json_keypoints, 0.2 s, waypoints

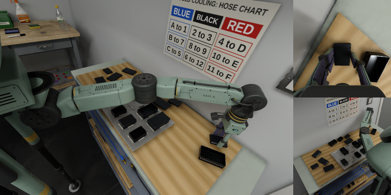R 776 -430 881, 0 0 -100, -80 -59 0, 47. Base. Camera 280 -469 1392, 51 57 -65, 78 -62 7
{"arm": {"points": [776.0, -429.9, 1001.0, 802.9, -410.0, 881.0, 749.0, -449.8, 881.0]}, "base": [0.0, 0.0, 0.000]}

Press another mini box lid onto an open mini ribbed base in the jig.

{"arm": {"points": [770.4, -426.0, 1029.4, 793.3, -408.2, 909.4, 747.5, -443.9, 909.4]}, "base": [-0.1, 0.2, 0.000]}
